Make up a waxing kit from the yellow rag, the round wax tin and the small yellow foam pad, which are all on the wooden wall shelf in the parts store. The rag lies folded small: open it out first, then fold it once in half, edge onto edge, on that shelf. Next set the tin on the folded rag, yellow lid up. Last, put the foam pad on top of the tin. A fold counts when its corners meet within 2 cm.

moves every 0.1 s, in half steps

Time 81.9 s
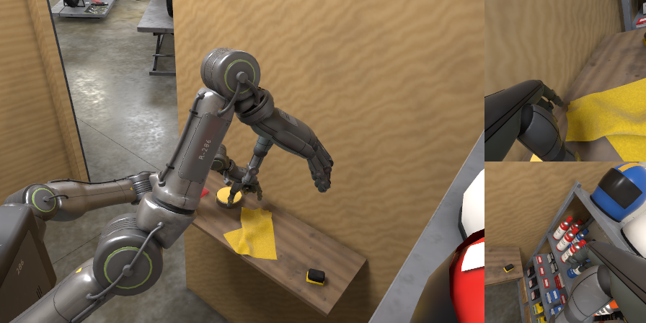C535 R527605396500600500599500510114t518487647i525624648m505625649r485625645l467623622e461615353 L517738525500600500406500465072t518506648i518382649m507448589r488452578l474454571e418727522

hold
hold
hold
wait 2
L493524501498500504500
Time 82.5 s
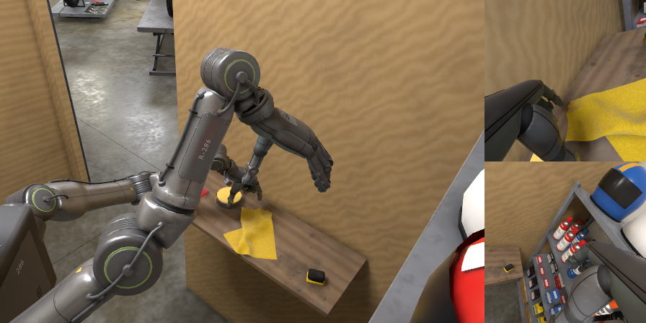C535 R527605396500600500599500510114t518487647i525624648m505625649r485625645l467623622e461615353 L517738525500600500406500465073t518506648i518382649m507448589r488452578l474454571e418727522

L486550504498500508500
L480576507496500512500
L480582507495500513500
L484572505
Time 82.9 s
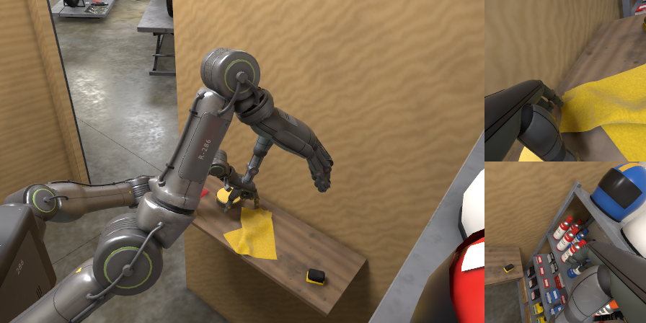C535 R527605396500600500599500510114t518487647i525624648m505625649r485625645l467623622e461615353 L514749526494600498407494465073t518506648i518382649m507448589r488452578l474454571e416731520

L490558501
L494548499
L495540493499500502500
L490528467
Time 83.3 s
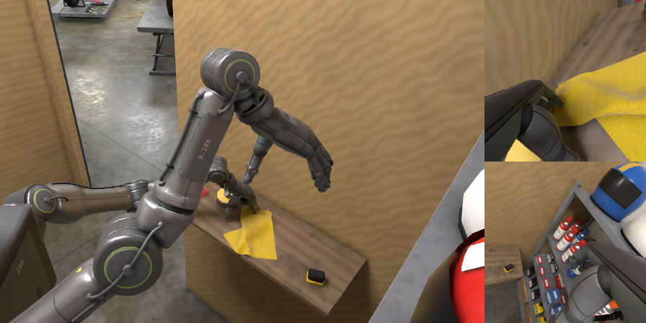C535 R527605396500600500599500510114t518487647i525624648m505625649r485625645l467623622e461615353 L514757526492600497407492465073t518506648i517382649m507448589r488452578l474454571e415735519

L483514434498500499500
L474508400496500500500
L471506377494500499500
L470506366491500500500i502505502
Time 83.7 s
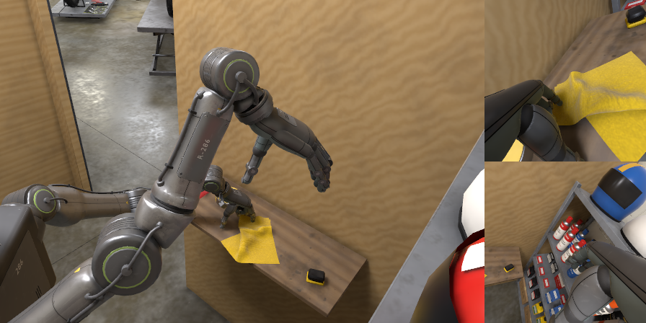C535 R527605396500600500599500510114t518487647i525624648m505625649r485625645l467623622e461615353 L511758515495600496407494464074t518506648i516379648m507448589r488452578l474454571e413741515

L468506360490500501500i502506502
L467504359490500501500
L466504361489500503500i503508502
L468506374i503508502
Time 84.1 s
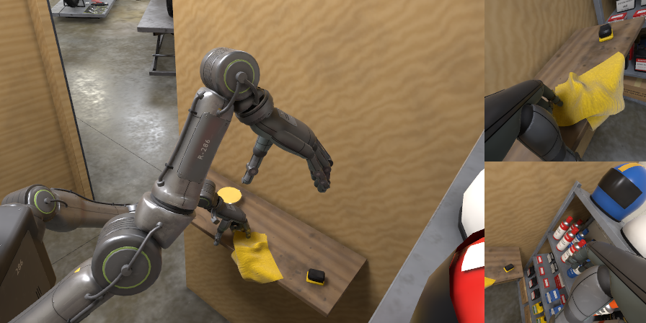C535 R527605396500600500599500510114t518487647i525624648m505625649r485625645l467623622e461615353 L506758491497600492407494464073t518506648i517381649m507448589r488452578l474454571e415750505

L474506393491500504500i503508502
L481506426
hold
hold
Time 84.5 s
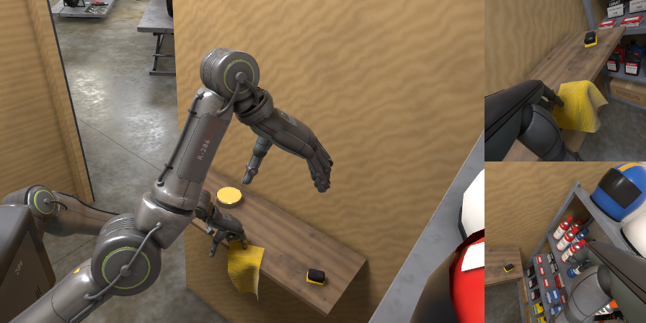C535 R527605395500600500599500510114t518487647i525624648m505625649r485625645l467623622e461615353 L504757480498599490407494464072t518506648i518382649m507448589r488452578l474454571e417756495

hold
hold
Li501506502
hold
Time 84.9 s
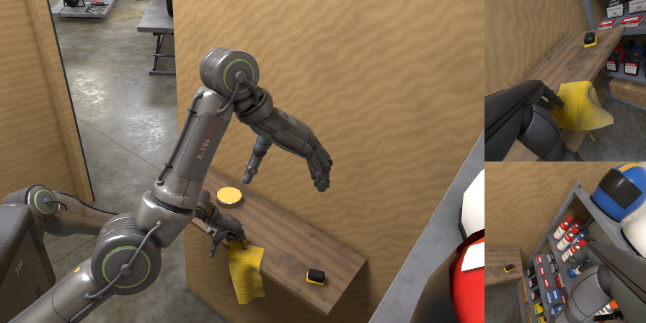C535 R527605396500600500599500510114t518487647i525624648m505625649r485625645l467623622e461615354 L504757480497599489407494464072t518506648i518382650m507448589r488452578l474454571e417756495

L499506497500502504500
L513508514505502507500i501506501
L531508535510502510500
L549508556518502512500
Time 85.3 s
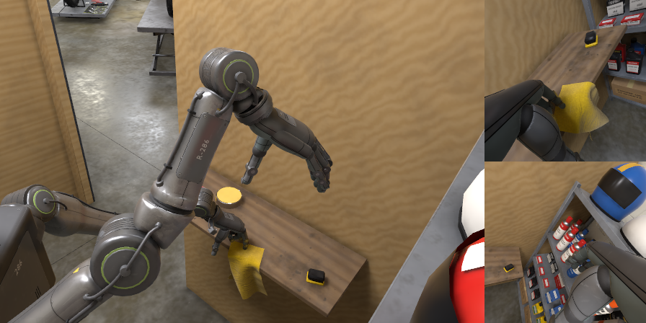C535 R527605395500600500599500510114t518487647i525624648m505625649r485625645l467623622e461615353 L506757482496600493407494465069t518506648i520390651m507448589r488452578l474454571e418755495

L560508571522502514500i499498500
L566510581520500513500i498495499
L567510586517500511500i498494499
R498500499 L568510589i498494498
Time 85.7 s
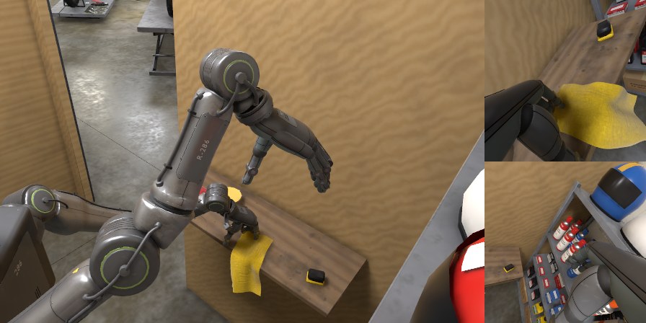C535 R527605396500600500599500510114t518487647i525624648m505625649r485625645l467623622e461615354 L517757495492600503406493465070t518506648i518387650m507448589r488452578l474454571e425749495

L566510588i499494498
L566508588502498505500i499495499
L565508587i500495499
L566508588
